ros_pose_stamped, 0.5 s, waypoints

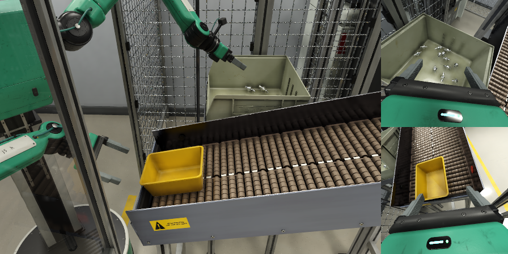R 415 185 1002, 53 67 -53, 72 -68 -14, 110. L 338 777 1146, 32 73 -60, 91 -41 0, 110. Camera 1041 -59 1568, -63 53 -56, 65 76 -2
right_pose: {position: {x: 0.4153, y: 0.1852, z: 1.0017}, orientation: {x: -0.814, y: -0.318, z: -0.419, w: 0.247}}
right_gripper: {position: 0.1099}
left_pose: {position: {x: 0.3378, y: 0.7769, z: 1.1457}, orientation: {x: -0.750, y: -0.488, z: -0.375, w: 0.243}}
left_gripper: {position: 0.1096}

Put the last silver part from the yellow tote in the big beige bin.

finished: true
